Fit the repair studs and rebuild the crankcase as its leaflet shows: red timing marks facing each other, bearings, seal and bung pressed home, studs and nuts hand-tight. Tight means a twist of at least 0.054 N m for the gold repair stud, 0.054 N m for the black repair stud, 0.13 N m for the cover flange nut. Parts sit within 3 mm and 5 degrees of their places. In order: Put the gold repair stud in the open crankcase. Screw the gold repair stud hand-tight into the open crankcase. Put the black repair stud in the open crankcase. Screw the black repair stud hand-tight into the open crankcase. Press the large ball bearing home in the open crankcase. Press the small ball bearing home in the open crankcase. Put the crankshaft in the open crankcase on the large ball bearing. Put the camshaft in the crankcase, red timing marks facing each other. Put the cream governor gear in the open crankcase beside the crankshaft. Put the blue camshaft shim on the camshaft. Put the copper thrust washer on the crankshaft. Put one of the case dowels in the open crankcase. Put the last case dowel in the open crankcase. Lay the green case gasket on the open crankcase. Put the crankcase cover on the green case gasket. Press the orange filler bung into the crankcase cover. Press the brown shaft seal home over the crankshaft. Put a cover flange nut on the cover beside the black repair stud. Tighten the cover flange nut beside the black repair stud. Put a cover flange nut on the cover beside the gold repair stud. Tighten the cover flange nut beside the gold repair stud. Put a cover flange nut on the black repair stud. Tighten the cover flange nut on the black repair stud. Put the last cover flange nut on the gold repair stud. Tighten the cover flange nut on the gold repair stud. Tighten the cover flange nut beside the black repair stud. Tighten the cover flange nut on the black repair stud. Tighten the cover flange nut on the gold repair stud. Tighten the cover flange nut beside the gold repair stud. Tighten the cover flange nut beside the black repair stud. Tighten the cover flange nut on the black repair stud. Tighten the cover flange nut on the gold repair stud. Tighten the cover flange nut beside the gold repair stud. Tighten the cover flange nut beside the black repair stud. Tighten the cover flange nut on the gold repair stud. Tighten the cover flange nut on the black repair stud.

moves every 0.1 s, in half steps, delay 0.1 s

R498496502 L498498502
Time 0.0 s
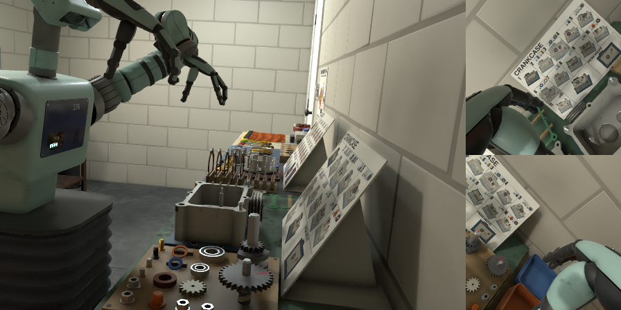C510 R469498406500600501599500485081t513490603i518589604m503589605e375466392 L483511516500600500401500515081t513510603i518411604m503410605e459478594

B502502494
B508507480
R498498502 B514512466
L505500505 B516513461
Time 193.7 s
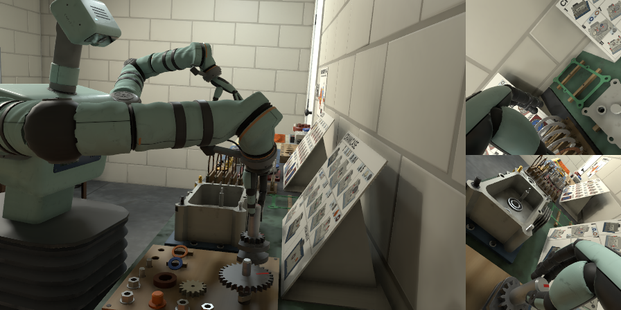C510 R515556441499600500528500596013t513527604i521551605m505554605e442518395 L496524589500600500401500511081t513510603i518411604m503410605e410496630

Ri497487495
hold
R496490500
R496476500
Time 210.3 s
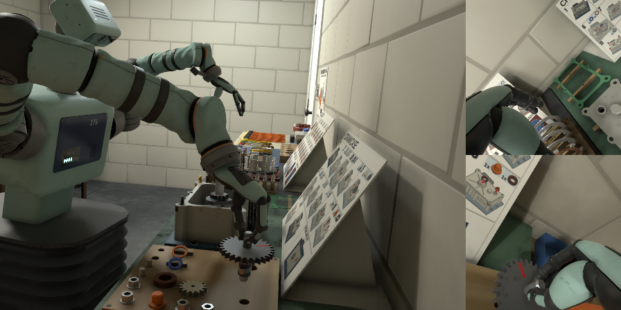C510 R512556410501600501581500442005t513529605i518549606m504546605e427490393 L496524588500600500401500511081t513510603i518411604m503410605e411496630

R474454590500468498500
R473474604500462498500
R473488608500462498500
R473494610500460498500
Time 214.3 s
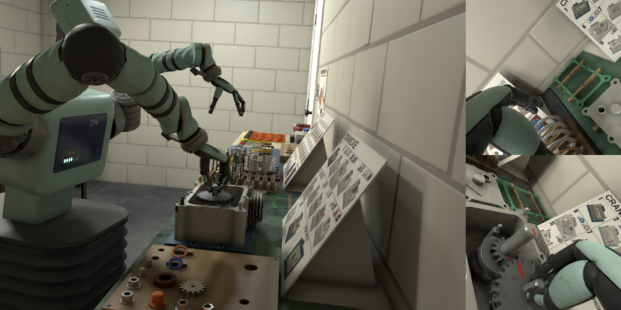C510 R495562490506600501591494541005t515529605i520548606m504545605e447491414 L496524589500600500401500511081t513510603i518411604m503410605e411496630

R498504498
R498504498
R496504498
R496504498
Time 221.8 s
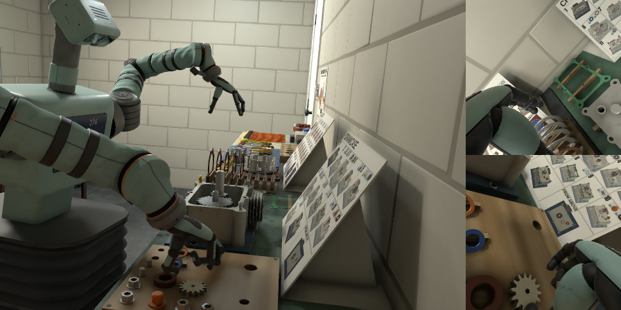C510 R490581415499600500590501544031t513509591i513570591m505536562e409506378 L496524589500600500401500511081t513510603i518411604m503410605e411496630

R498524500500490500500
R498514500
R498508498
R496504498
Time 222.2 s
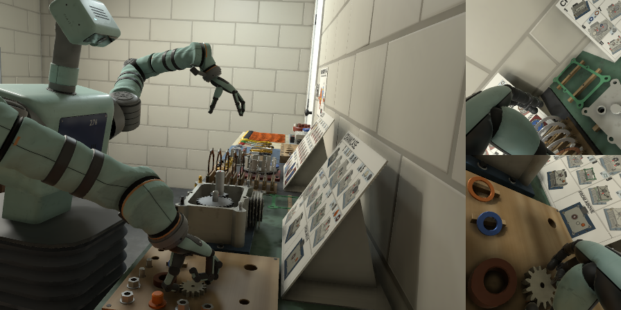C510 R490587415499600500585501553031t513509591i513570591m505536562e411510377 L496524588500600500401500511081t513510603i518411604m503410605e411496630

hold
R498498500
hold
Rt500503500i500497501
Rt500505500i500495501
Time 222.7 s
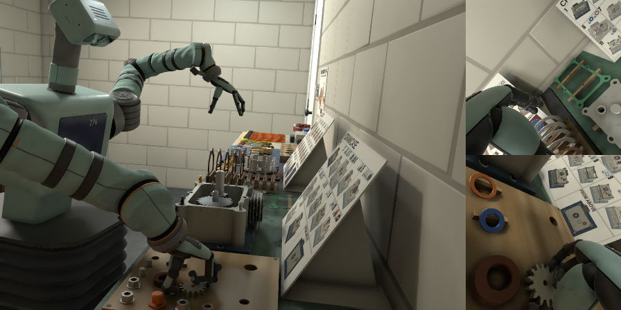C510 R490588415499600500585501553031t513509591i513570591m505536562e411510377 L496524589500600500401500511081t513510603i518411604m503410605e411496630

hold
Rt501505500i501495500
Rt500501500i500499500
Rt500502499i500497499m500500499
R498500500t500503499i501496499m500500497
hold
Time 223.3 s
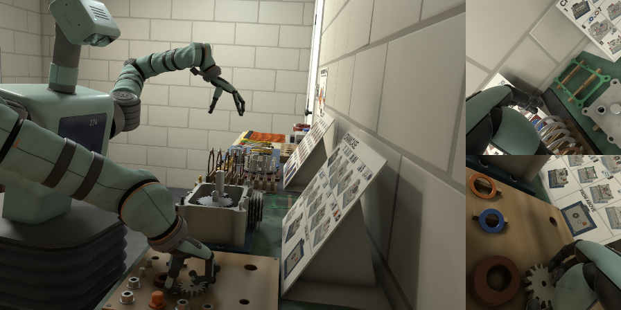C510 R490588415499600500585501553025t513513591i513565591m505536562e411510377 L496524589500600500401500511081t513510603i518411604m503410605e411496630

Rm500500497
Rt500504499i500496499m500500497
R498498500500498500500
Rm500500497
R498500500
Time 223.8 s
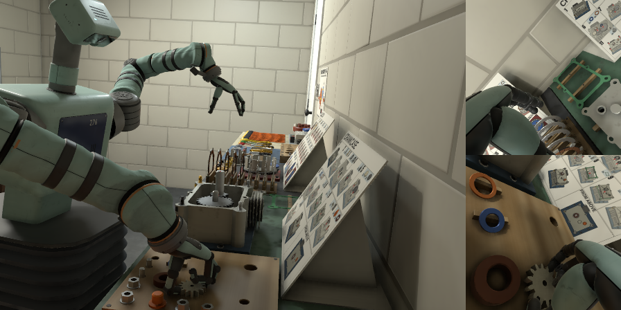C510 R490588415499600500585501553024t513514590i513565591m505537558e411510377 L496524589500600500401500511081t513510603i518411604m503410605e411496630

hold
Rm500501498
hold
hold
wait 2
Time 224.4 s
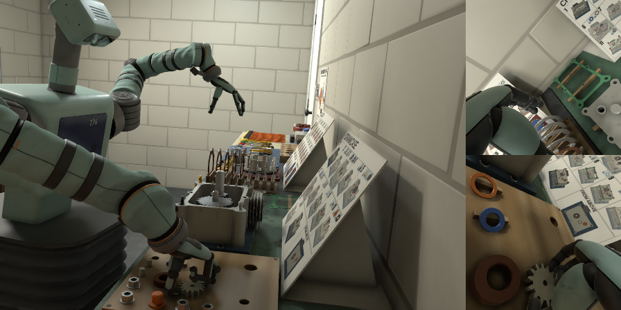C510 R490588415499600500584500554024t513514590i513564591m505538554e411510377 L496524589500600500401500511081t513510603i518411604m503410605e411496630

hold
R498494500
R498490500
R498486500
R498482502
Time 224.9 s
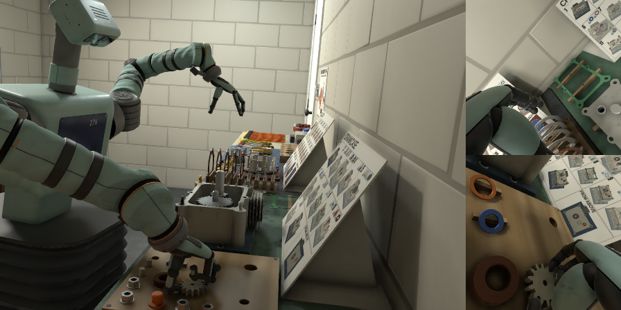C510 R490587415499600500584501554024t513514590i513565591m505538554e411510377 L496524588500600500401500511081t513510603i518411604m503410605e411496630

R498476502
R496476500
R496484500
R498492500
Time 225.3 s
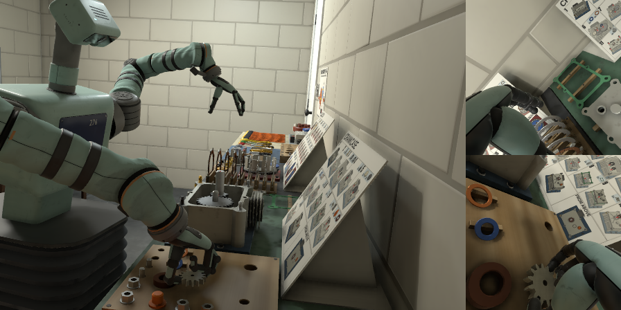C510 R490583415499600500584501554024t513514590i513565591m505538554e409509377 L496524589500600500401500511081t513510603i518411604m503410605e411496630

hold
hold
R498484500
R498464500
R498436500
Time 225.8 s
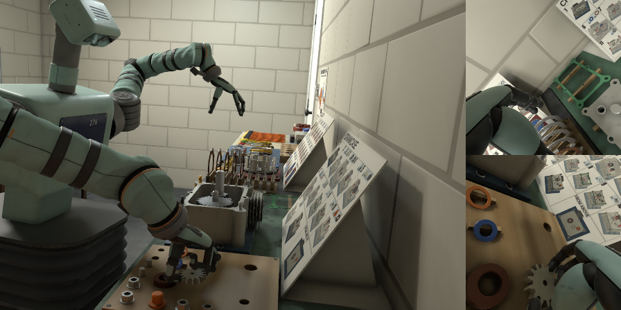C510 R490582415499600500584501554024t513514590i513565591m505538554e409508377 L496524588500600500401500511081t513510603i518411604m503410605e411496630

R496410502
R496394502500502500500
R499390508e487462509
R502398532500504500500
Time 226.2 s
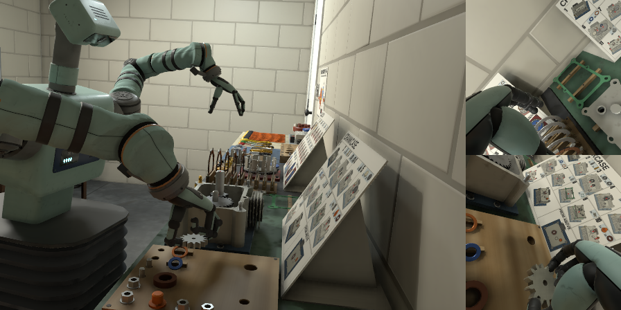C510 R490564415500600500585500553024t513514590i513564591m505538554e404503377 L496524588500600500401500511081t513510603i518411604m503410605e411496630

R504416560500508500500
R506446586502510500500
R507476604502512500500
R508490612500514500500
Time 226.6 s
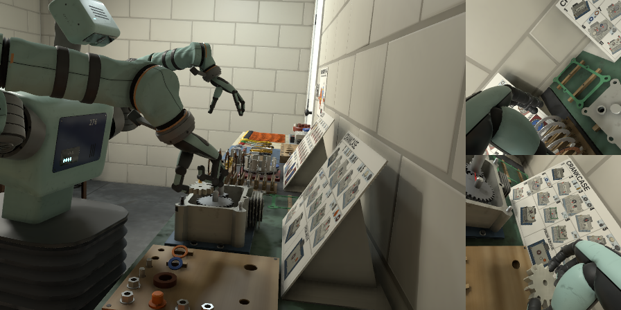C510 R491546427500600500587500548024t513514590i513564591m505538554e407495381 L496524589500600500401500511081t513510603i518411604m503410605e411496630

R506494612502514500500
R501494610502514500500e564460556
R501494610502514500500e565456566
R503494610502514500500
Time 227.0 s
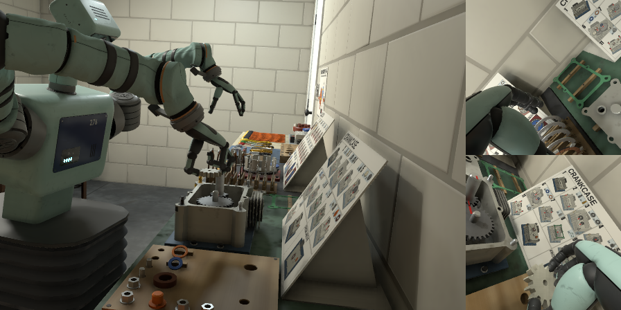C510 R493545452499600500592501539024t513514590i513564591m505538554e421487391 L496524589500600500401500511081t513510603i518411604m503410605e411496630

R505496610502516498500
R507498610502516498500
R509498610502514500500
R508498612502514500500
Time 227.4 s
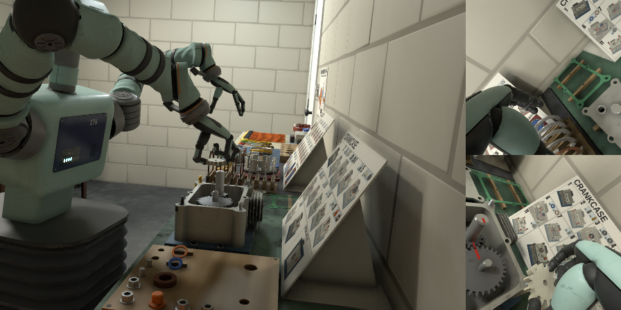C510 R495545477500600501596500528024t513514590i513564591m505538554e435479409 L496524589500600500401500511081t513510603i518411604m503410605e411496630

R506498612502514498500
R503500610502514498500e530486614
R501506604502512498500e522494611
R502526584502510498500e522512593
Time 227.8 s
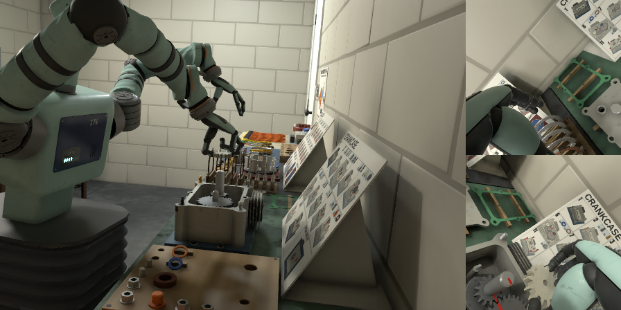C510 R498545502499600501599500517024t513515590i513564591m505538554e445474434 L496524589500600500401500511081t513510603i518411604m503410605e411496630

R502544558504508500500e523524569
R500552530
R499554510502502498500
R498552502
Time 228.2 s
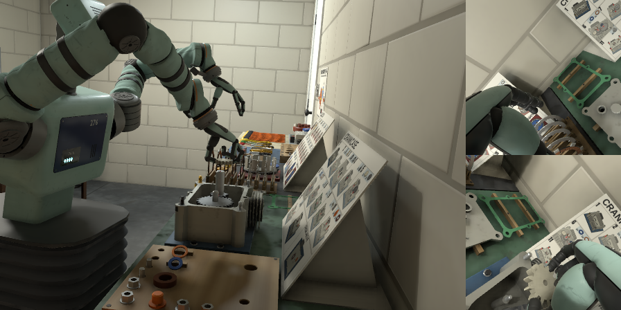C510 R498554517499600502599500511024t513515590i513564591m505538554e449478450 L496524589500600500401500511081t513510603i518411604m503410605e411496630

R498548498
R498536498
R496522500
R496510498
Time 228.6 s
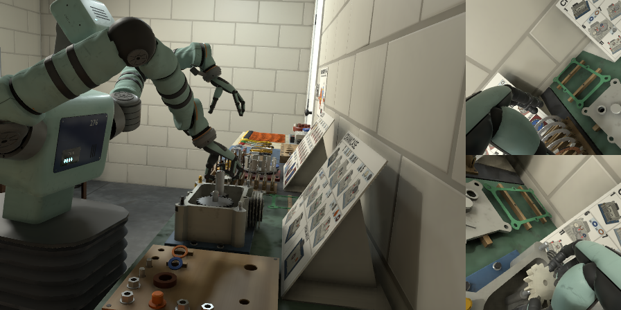C510 R498565517500600502599499511024t513515590i513564591m505538554e452483453 L496524589500600500401500511081t513510603i518411604m503410605e411496630

hold
hold
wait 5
R498498496t501503500i500497500
R496502496
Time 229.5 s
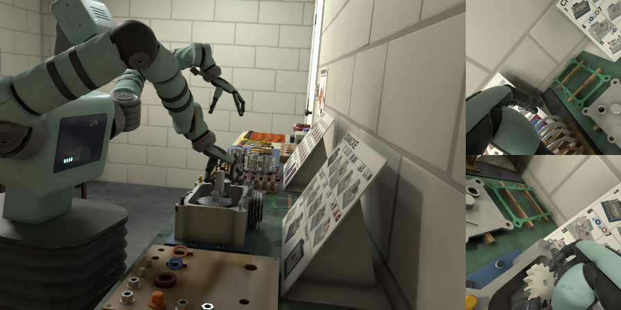C510 R498567517500600502599499511024t513515590i513564591m505538554e453484453 L496524589500600500401500511081t513510603i518411604m503410605e411496630

R496506498502498500500
R496508498
R496508498
R496506498
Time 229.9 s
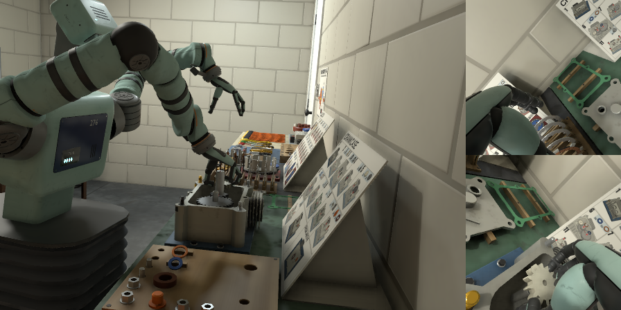C510 R498569517500600503599499512024t514514591i513564591m505538554e454485453 L496524589500600500401500511081t513510603i518411604m503410605e411496630

R496506498
R496506498
R498506500
R498506498
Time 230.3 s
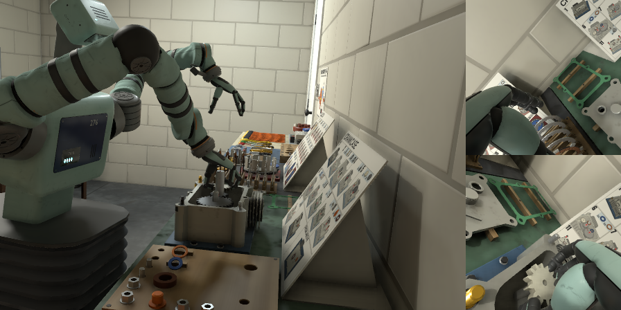C510 R498571517500600503599499512024t514515591i513564591m505538554e454486453 L496524589500600500401500511081t513510603i518411604m503410605e411496630

R496506498t500502499
R498506498i500498500m500500501
R498504498t500501500
hold
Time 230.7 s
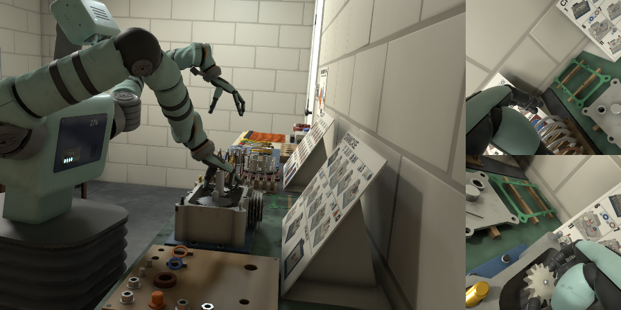C510 R498573517500600503599499512024t513515590i513564592m505538554e455487453 L496524589500600500401500511081t513510603i518411604m503410605e411496630

Ri500497499m500500501
Rt500502500
hold
Rt500501500i500498500
Rt500501500i500500501
Rt500499500i500501500
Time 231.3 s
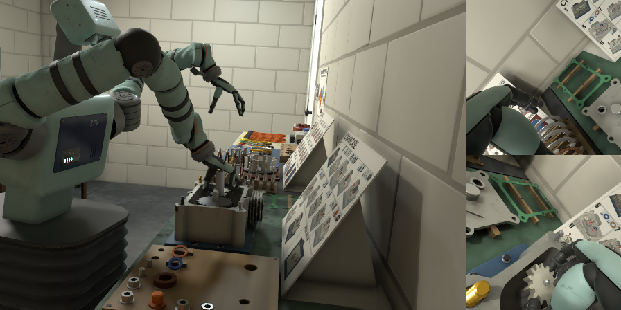C510 R498573517500600503599499512024t513514590i513564591m505538556e455488453 L496524589500600500401500511081t513510603i518411604m503410605e411496630

Rt499498500i500502500
Rt499497500i500503500
Rt499497500i500503500
Rt500496501i499504500
